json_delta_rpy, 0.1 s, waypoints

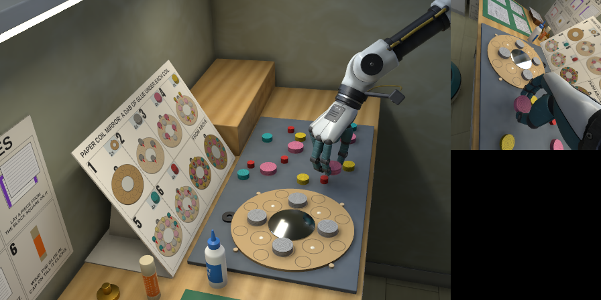R 337 -439 60, 1 2 -100, 75 67 2, 33, tips 14 20 124, 23 69 125, 6 69 125, -10 43 56, -22 42 50. Base. Camera 465 486 684, 10 -84 -53, -99 -8 -7

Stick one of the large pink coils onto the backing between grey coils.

{"arm": {"position": {"x": 5.8, "y": 20.5, "z": -1.3}, "rotation": {"roll": -0.2, "pitch": -0.6, "yaw": -2.9}, "grip": 0.19, "thumb": {"thumb_x": 1.6, "thumb_y": 11.8, "thumb_z": -1.9}, "index": {"index_x": -0.3, "index_y": -3.7, "index_z": -1.0}, "middle": {"middle_x": 0.4, "middle_y": -5.8, "middle_z": -1.8}, "ring": {"ring_x": -0.1, "ring_y": 0.2, "ring_z": -0.1}, "little": {"little_x": 0.7, "little_y": -0.8, "little_z": 0.5}}, "base": {"forward": -0.1, "left": 0.7, "turn_left": 0.1}}
